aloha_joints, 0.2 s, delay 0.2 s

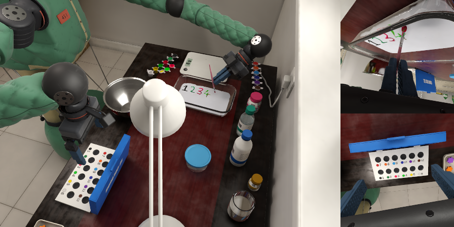R joints 62 93 -44 113 -82 106 -158, 547 -647 234, 0 0 -100, 0 -100 0, 110. L joints 78 2 -70 50 120 -106 85, 851 -182 89, -67 -39 -63, 50 -87 0, 5. Torso joints 480. Camera 839 -979 804, -14 63 -76, 98 21 -1
[1.370, 0.038, -1.229, 0.872, 2.088, -1.848, 1.484, 0.05, 1.089, 1.625, -0.770, 1.972, -1.425, 1.849, -2.764, 1.00, 0.480]

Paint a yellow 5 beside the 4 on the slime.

[1.369, 0.027, -1.227, 0.869, 2.085, -1.844, 1.489, 0.00, 1.089, 1.625, -0.770, 1.972, -1.425, 1.849, -2.764, 1.00, 0.480]
